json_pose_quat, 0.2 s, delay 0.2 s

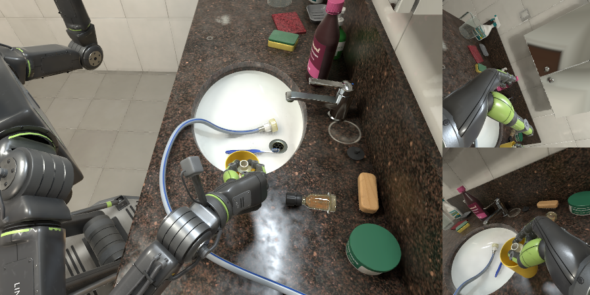R 375 -401 957, 53 69 -49, 79 -61 1, 4, tips 15 33 124, 16 61 125, 7 44 67, -10 41 59, -21 41 54. L 453 117 1218, 11 -98 17, -98 -8 19, 96, tips 15 12 123, 21 -106 124, 4 -106 125, -13 -107 122, -28 -104 102. Camera 138 -654 1463, 36 50 -79, 77 -63 -5
{"right": {"position": [0.375, -0.401, 0.957], "rotation": [0.222, -0.773, -0.382, -0.455], "gripper": 0.004, "thumb": [0.015, 0.033, 0.124], "index": [0.016, 0.061, 0.125], "middle": [0.007, 0.044, 0.067], "ring": [-0.010, 0.041, 0.059], "little": [-0.021, 0.041, 0.054]}, "left": {"position": [0.453, 0.117, 1.218], "rotation": [0.562, 0.518, -0.381, 0.519], "gripper": 0.096, "thumb": [0.015, 0.012, 0.123], "index": [0.021, -0.106, 0.124], "middle": [0.004, -0.106, 0.125], "ring": [-0.013, -0.107, 0.122], "little": [-0.028, -0.104, 0.102]}}

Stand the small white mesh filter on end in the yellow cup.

{"right": {"position": [0.376, -0.399, 0.957], "gripper": 0.000, "thumb": [0.016, 0.038, 0.123], "index": [0.016, 0.056, 0.124], "middle": [0.006, 0.044, 0.067], "ring": [-0.010, 0.042, 0.059]}, "left": {"rotation": [0.563, 0.518, -0.381, 0.520]}}
